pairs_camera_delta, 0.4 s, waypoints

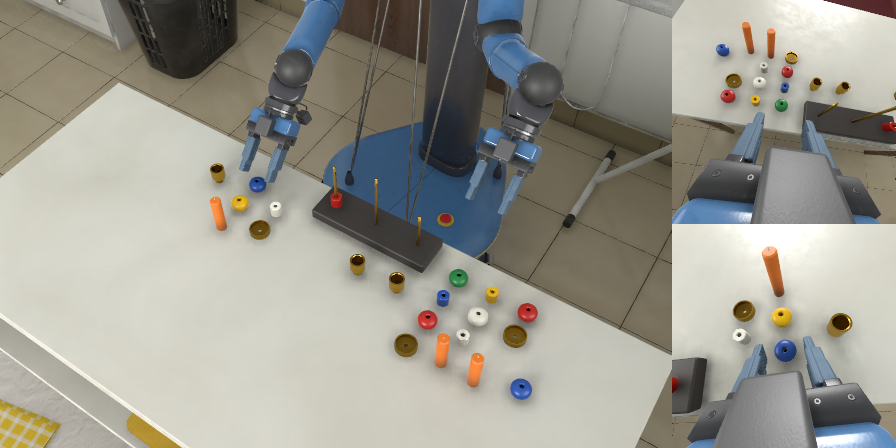R -161 -110 1599, -34 92 19, -85 -39 36, 54. L 273 -42 1388, -37 91 20, -82 -42 38, 54. Camera 1217, -4 -62 -78

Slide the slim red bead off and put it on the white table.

R: position x=+6 y=-20 z=-9 | L: rotation rx=+0.0 ry=-0.1 rz=-0.1
